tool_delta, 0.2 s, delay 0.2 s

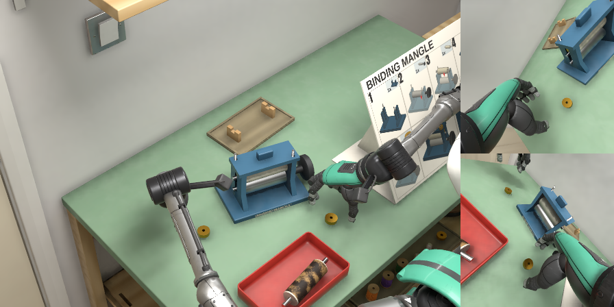R 229 1098 955, 0 100 0, -81 0 59, 77, tips 15 1 125, 24 93 126, 6 94 125, -10 40 65, -21 39 59. L -103 1064 910, 0 100 0, 14 0 -99, 56, tips 15 -11 124, 21 -82 126, 4 -82 125, -13 -83 121, -28 -85 109. Base. Camera 1967, 0 70 71, 100 -1 0

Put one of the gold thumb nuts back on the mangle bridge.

R500500511500500500479t500509499i500492500m500490500l500500501 L500500500500500500499t500500500i500500500m500500500r500500500l500500500 B500500500
